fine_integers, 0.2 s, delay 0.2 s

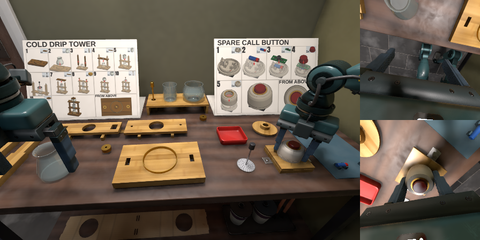R 438 -325 38, 0 0 -100, -67 -74 0, 58. L 330 240 132, 0 0 -100, 0 -100 0, 110. Base. Camera 118 -4 363, 83 -4 -56, -4 -100 0
43804,-32462,3761,-29273,11326,-64,5816,32999,24041,13197,31412,0,2,11000,0,0,0

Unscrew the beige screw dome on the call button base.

43803,-32557,3760,-30002,9214,-51,4825,33008,24010,13226,31415,1,0,11000,-8,-8,-1
